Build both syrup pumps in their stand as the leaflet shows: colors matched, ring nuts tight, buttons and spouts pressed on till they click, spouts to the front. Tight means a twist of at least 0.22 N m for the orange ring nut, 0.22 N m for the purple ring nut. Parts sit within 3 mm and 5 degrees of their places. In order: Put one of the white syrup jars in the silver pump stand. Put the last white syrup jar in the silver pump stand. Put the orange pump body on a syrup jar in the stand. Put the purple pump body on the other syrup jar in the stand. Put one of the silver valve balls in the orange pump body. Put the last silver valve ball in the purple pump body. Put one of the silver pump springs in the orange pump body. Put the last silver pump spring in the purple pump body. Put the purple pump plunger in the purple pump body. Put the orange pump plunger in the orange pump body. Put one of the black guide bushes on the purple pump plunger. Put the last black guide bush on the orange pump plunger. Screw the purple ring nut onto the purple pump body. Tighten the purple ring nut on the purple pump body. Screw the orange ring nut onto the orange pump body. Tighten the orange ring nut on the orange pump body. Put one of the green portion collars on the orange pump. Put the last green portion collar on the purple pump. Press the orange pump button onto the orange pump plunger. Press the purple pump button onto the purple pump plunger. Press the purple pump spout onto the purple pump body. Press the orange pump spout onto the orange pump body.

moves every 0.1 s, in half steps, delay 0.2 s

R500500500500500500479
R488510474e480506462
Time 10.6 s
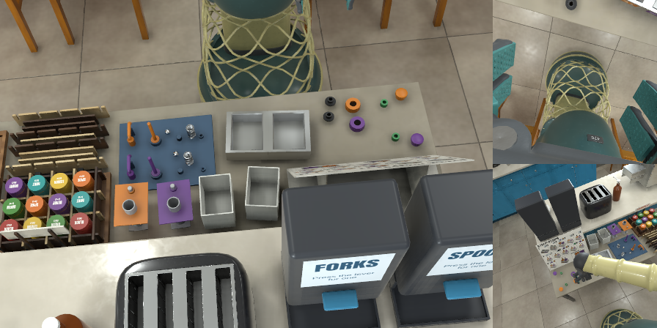C563 R535787507500600501400500496112e451692583

R470524436500502500500e447520406
R457536406500504500500e427534374
R453540400500504500500e439538386
R457538406500504500500e468534418
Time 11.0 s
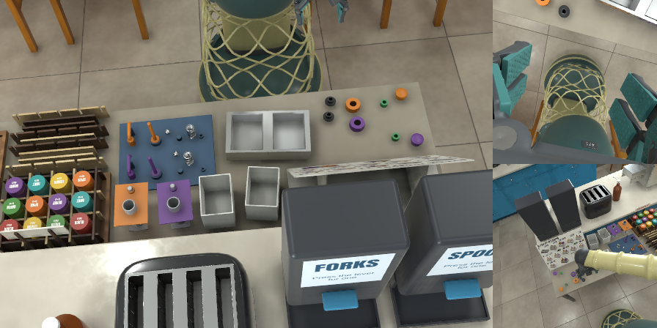C563 R529792495499600501400499497091e441696566

R459536410498504500500e486528440
R457536406498504500500
R455536404498504500500
R455538404498504500500
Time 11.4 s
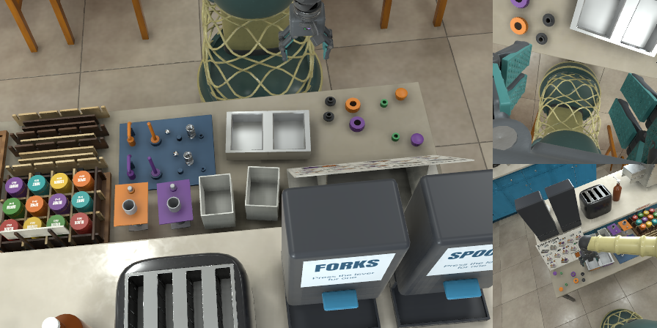C563 R520800474500600501400500500091e436703550

R457536406498504500500e490536442
R457536404
R455538404498504500500
R457536406e508536454
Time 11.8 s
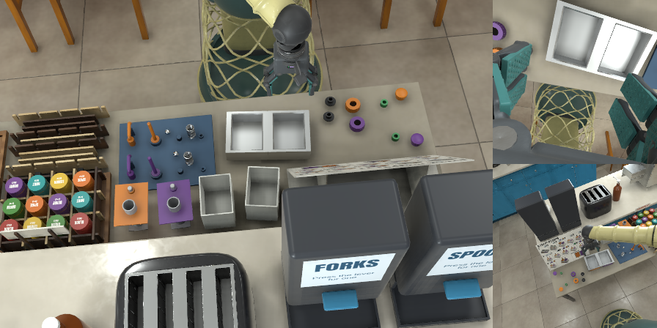C563 R510809453500600501400500503091e434711537

R459534406498504500500
R457536406496504500500
R455538404496504500500
R461546414
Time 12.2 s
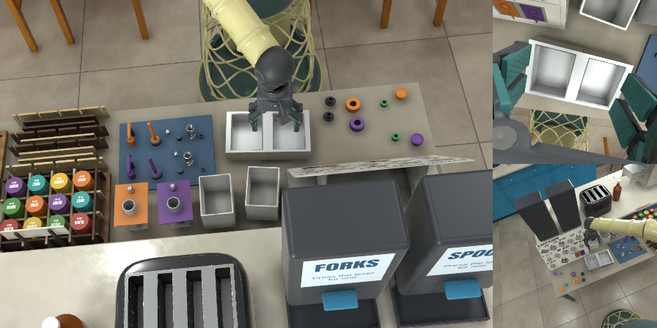C563 R500817432500600501400500506091e434721525

R470564430498502500500
R482570456
R494564482e502528474
R502540498e500514488
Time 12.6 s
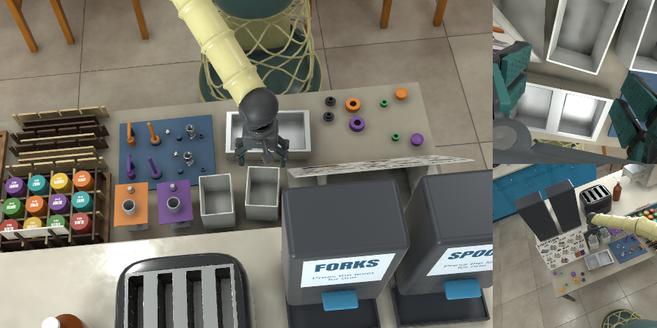C563 R493831417500600501400500507091e434732514

R502514502e500502498
Re502498502
hold
hold
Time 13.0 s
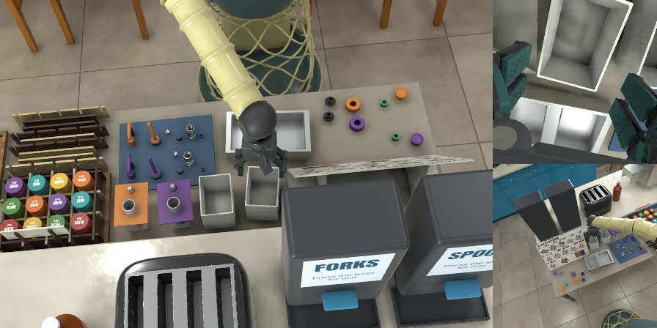C563 R493836417500600500400500507091e434734513

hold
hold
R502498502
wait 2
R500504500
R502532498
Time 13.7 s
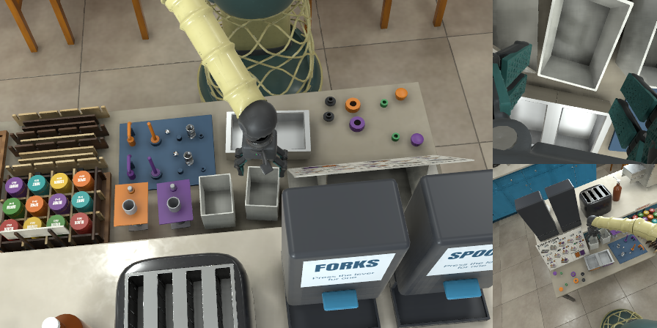C563 R493836417500600500400500507091e435734513

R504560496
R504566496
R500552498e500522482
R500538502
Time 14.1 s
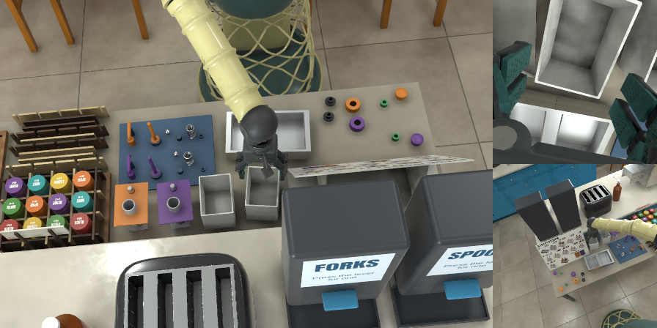C563 R494845416500600500400500507091e436738510

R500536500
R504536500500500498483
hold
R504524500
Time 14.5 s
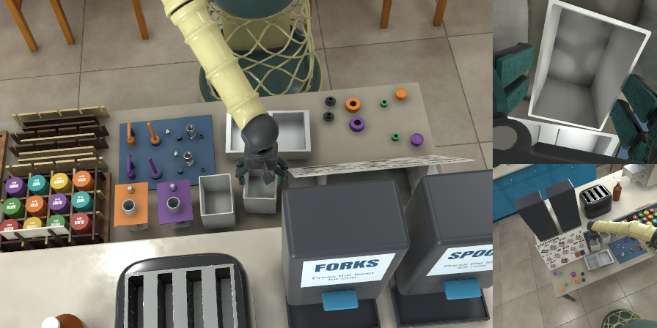C563 R493850416498600500400498507091e437739508

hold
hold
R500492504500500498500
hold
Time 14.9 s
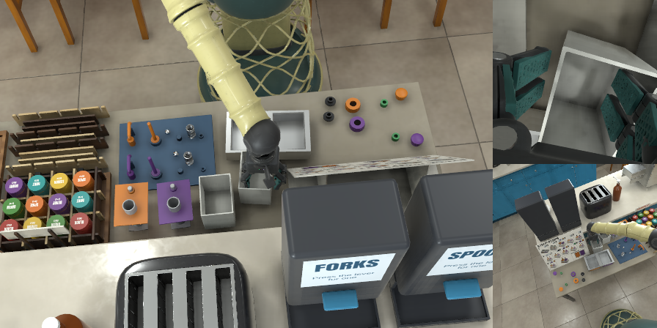C563 R494854416500600500400500507074e437741507

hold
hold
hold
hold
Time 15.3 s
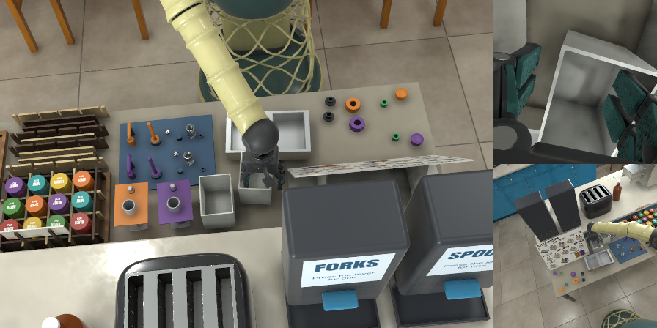C563 R494853416500600500400500507076e436741507

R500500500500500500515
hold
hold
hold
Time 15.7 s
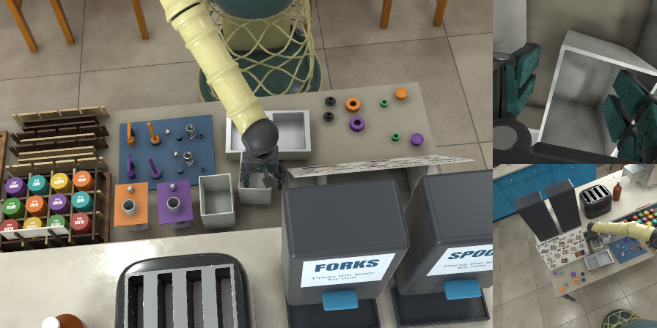C563 R494853416500600500400500507087e436741507

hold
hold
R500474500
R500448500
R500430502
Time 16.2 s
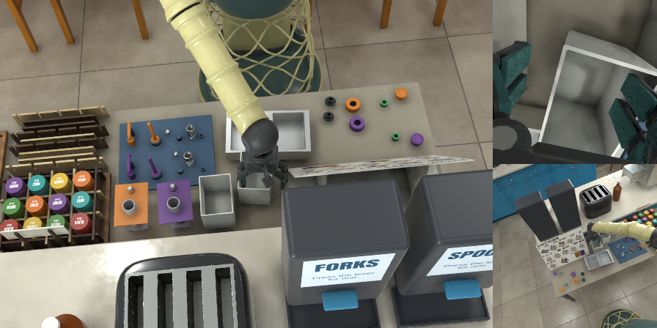C563 R494853416500600500400500507091e436740508

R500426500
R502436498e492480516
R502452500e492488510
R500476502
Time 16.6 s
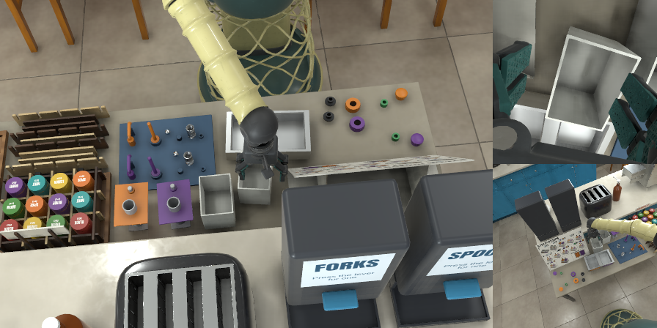C563 R494838416500600500400500507091e435734512

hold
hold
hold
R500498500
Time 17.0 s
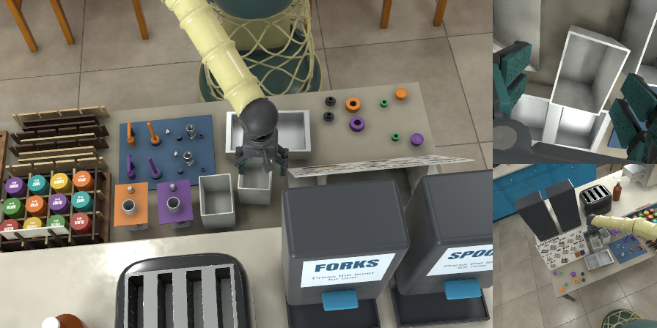C563 R494833416500600500400500507091e435733513

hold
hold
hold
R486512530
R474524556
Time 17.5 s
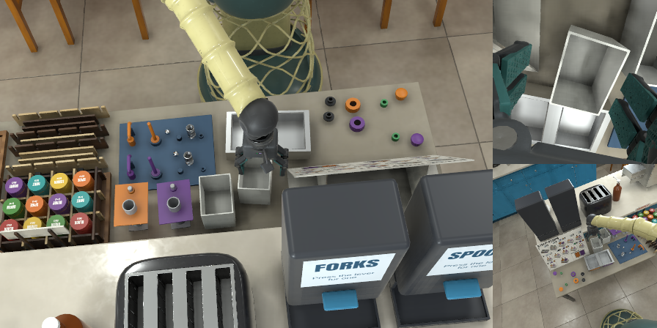C563 R494833416500600500400500507091e435733513

R474520556
R484514540
R494510518
R498504506
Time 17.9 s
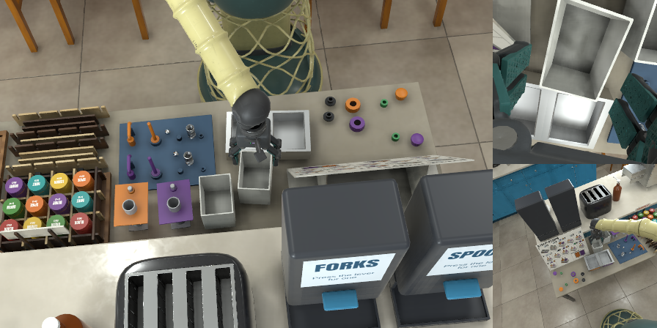C563 R489837427500600500400500507091e430727519

hold
hold
R500536502
R500572504e502524476
R500576502e502528474
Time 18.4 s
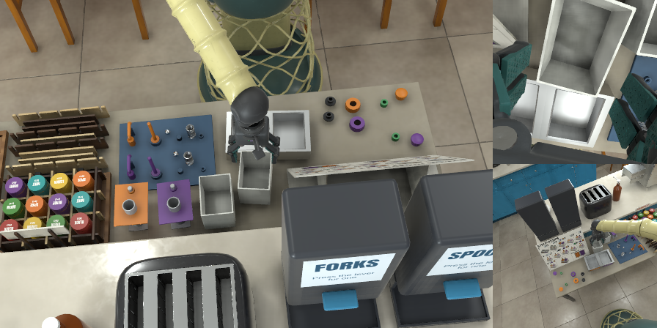C563 R489838428500600500400500507091e430728518

R500554500
R500526502
hold
hold
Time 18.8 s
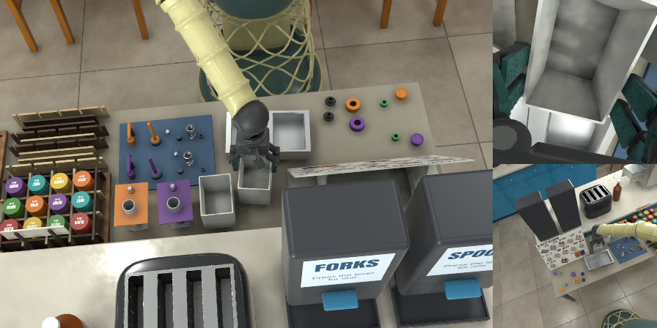C563 R488853428500600500400500507091e431733514

R500498500500500500485
hold
hold
hold
hold
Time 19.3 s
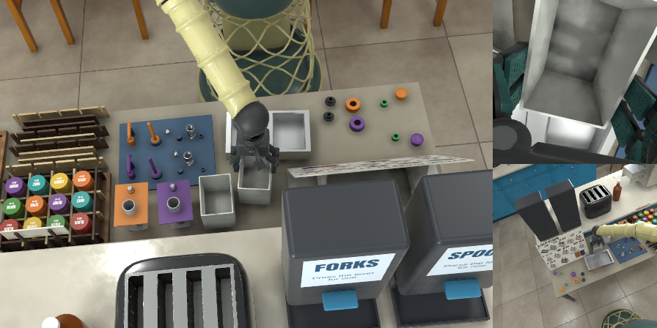C563 R488853428500600500400500507085e431733514

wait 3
R502502502
hold
hold
R500502500
hold
R500496500
R502470502
R504438508
R510414518
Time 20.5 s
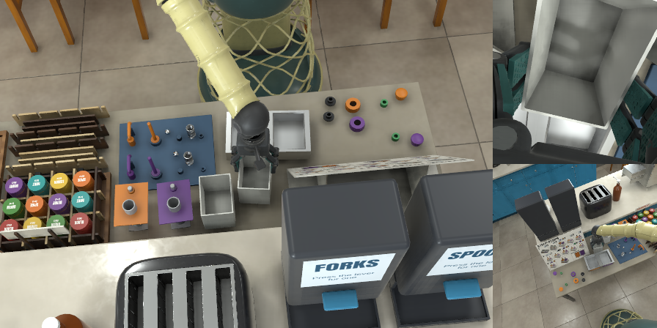C563 R489851428500600500400500507084e431731515

R516410526500498500500e492460540
R526416540e496458544
R534428554500498500500e502456548
R542444566500496500500e510458548
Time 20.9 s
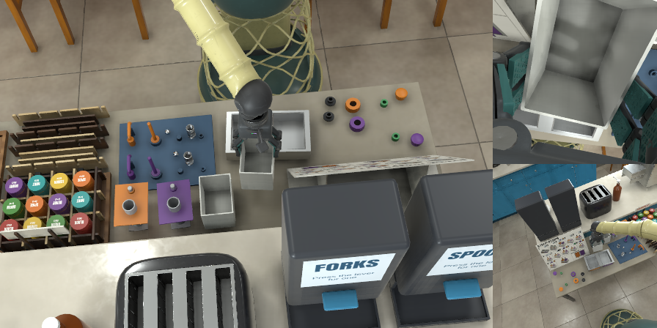C563 R492832434500600500400500506084e430722524

R546466574e514464544
R548502576500496500500e520474532
R546532574500496500500e524484520
R544544570502496500500
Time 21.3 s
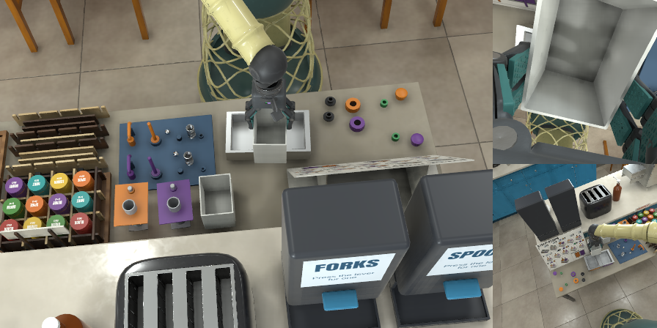C563 R502825450500600499400500504084e433714533

R542544564
R532536550500498500500
R522524536
R510510518
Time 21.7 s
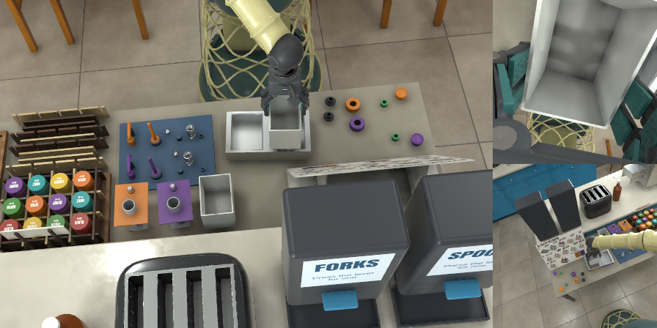C563 R511835463500600500400500501084e440712536

R504502506
hold
hold
R500512498
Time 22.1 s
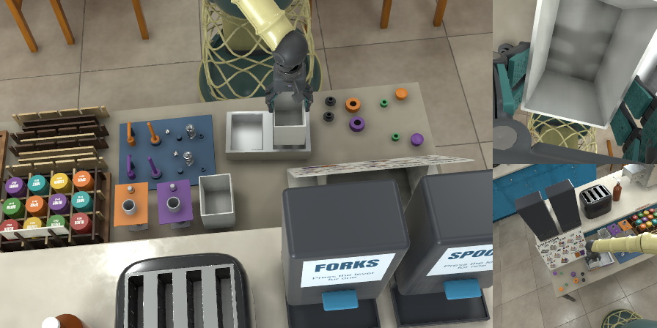C563 R512836466500600500400500501084e441712536

R498526496
R498536498
R500538500
R500538500e506516480
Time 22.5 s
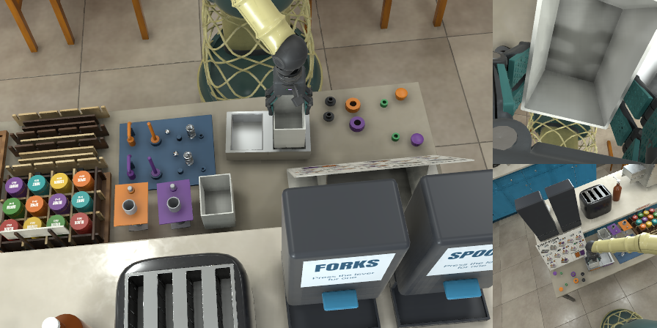C563 R512841465500600500400500501084e442714534

R500536500e502514480
R500528500e504510488
R500518502e506506494
R500508502e504502498
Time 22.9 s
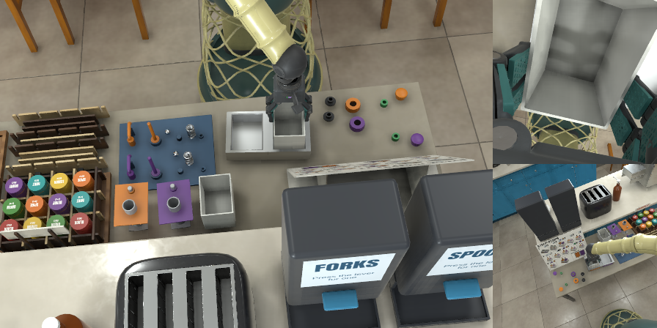C563 R512849465500600500400500501084e444717530

Re502500500
hold
hold
R500500500500500500514
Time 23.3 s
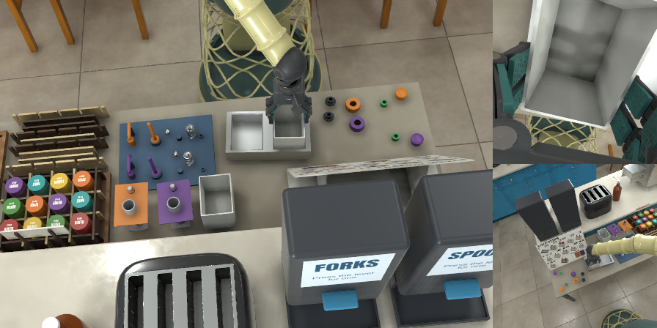C563 R512851465500600500400500501084e444717530

R500500500500500500511
hold
hold
hold
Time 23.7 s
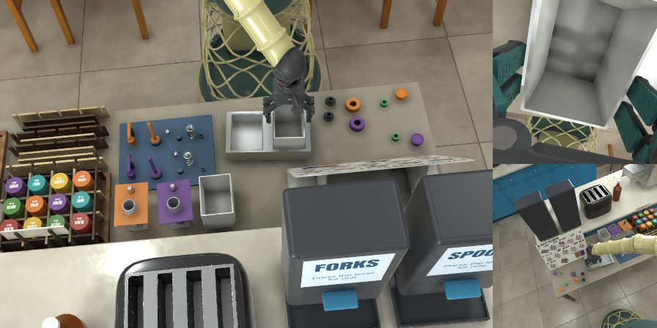C563 R512851465500600500400500501095e444717530

hold
R492464492
R482434480500498500500
R458446456500496500500
R438480432500496500503
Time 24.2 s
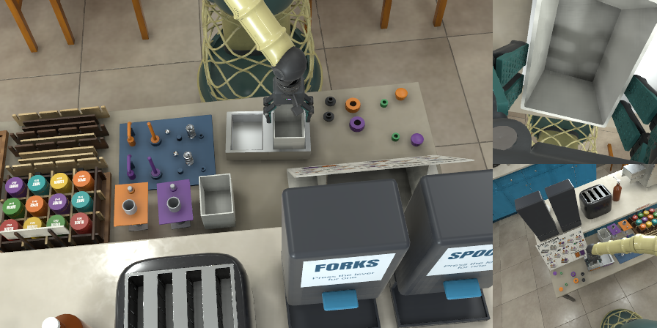C563 R511845463500600500400500501096e441715532

R427498420500496500500
R425498420500496500500e448530466
R428494424500496500495e450530466
R428494422500496500500e456530468
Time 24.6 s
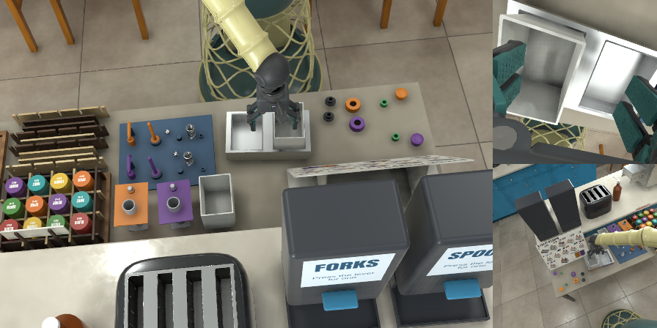C563 R497841449500600500400500498099e430720527

R428496422498496502500e460530470
R430496422498496502500
R430494422498496500500
R430496424500496500500
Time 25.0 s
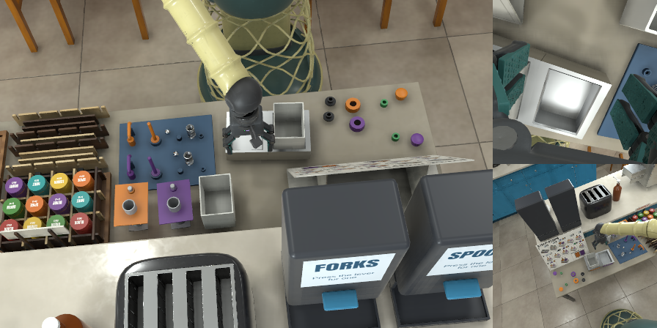C563 R481839432500600500400500494094e420727520

R434496430500496502500
R444496440498496502500
R462496456
R476496474
